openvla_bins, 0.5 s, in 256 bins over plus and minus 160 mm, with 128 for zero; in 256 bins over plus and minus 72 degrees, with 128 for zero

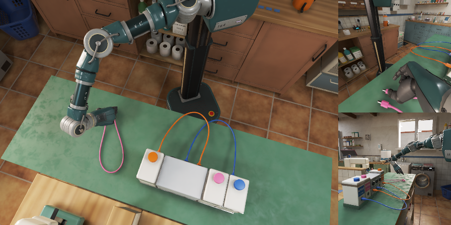R -278 -17 1052, -9 -20 98, 99 -15 7, 16, tips 15 25 124, 15 68 125, 6 43 74, -10 40 66, -21 39 59. Base. Camera 1945, 0 -39 -92

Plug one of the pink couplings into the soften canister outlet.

128 145 169 127 128 127 42 128 128 128 128 128 128 128 128 128 128 128 128 128 128 128 128 128 128
